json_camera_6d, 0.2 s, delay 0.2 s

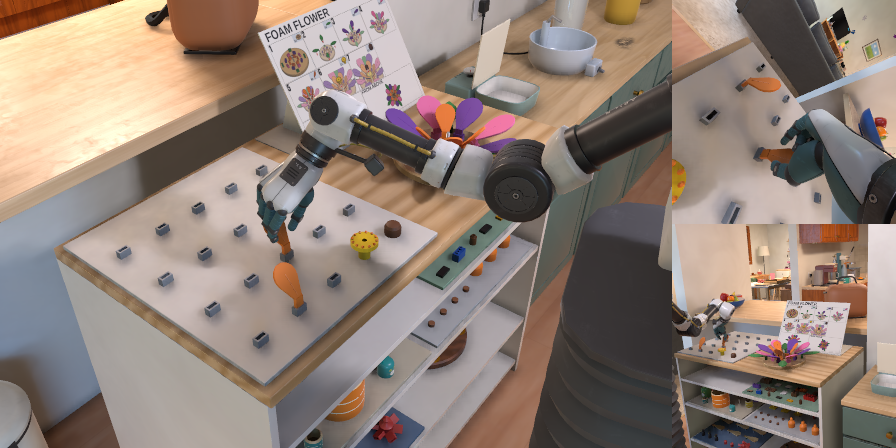R -90 11 1173, -19 67 71, -64 47 -61, 16, tips 15 25 125, 15 69 125, 6 43 74, -10 41 66, -21 39 59. Base. Camera 774, -2 -81 -59
{"arm": {"position": [-0.090, 0.011, 1.173], "rotation": [0.745, 0.574, -0.339, -0.638, 0.465, -0.614], "gripper": 0.016, "thumb": [0.015, 0.025, 0.125], "index": [0.015, 0.069, 0.125], "middle": [0.006, 0.043, 0.074], "ring": [-0.010, 0.041, 0.066], "little": [-0.021, 0.039, 0.059]}, "base": [0.000, 0.000, 0.000]}

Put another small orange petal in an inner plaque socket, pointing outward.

{"arm": {"position": [-0.090, 0.024, 1.184], "rotation": [0.744, 0.576, -0.338, -0.638, 0.462, -0.616], "gripper": 0.016, "thumb": [0.015, 0.025, 0.125], "index": [0.014, 0.069, 0.126], "middle": [0.006, 0.044, 0.074], "ring": [-0.010, 0.041, 0.066], "little": [-0.021, 0.039, 0.059]}, "base": [0.000, 0.000, 0.000]}
